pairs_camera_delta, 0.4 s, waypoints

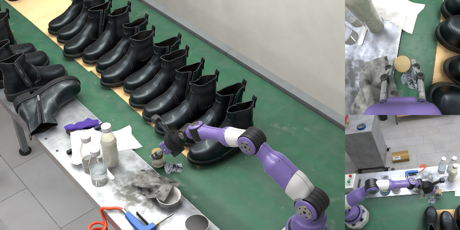R -48 127 1924, -43 37 82, 64 -52 57, 36. Camera 1402, -4 -76 -65

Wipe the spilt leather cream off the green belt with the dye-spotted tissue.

position x=-48 y=-1 z=-2 rotation rx=+0.3 ry=-2.4 rz=-1.5 grip=-10
